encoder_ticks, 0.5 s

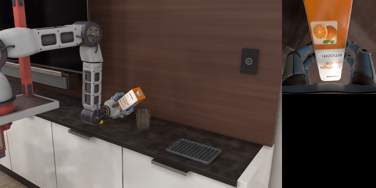R joints -85 79 105 -5 -95 -39, 327 682 114, 0 100 0, -63 0 78, 61, tips 18 -38 146, 18 40 146, -18 40 147, -18 -37 146. Torso joints 402. Base. Camera 1263 -428 572, -58 77 -27, 80 60 0
1085,2950,3248,1990,971,1603,61,18,-38,146,18,40,146,-18,40,147,-18,-37,146,402,0,0,2048

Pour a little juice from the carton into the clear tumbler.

1079,2956,3244,1996,967,1641,46,18,-16,141,19,12,139,-17,11,141,-17,-7,138,402,0,0,2048
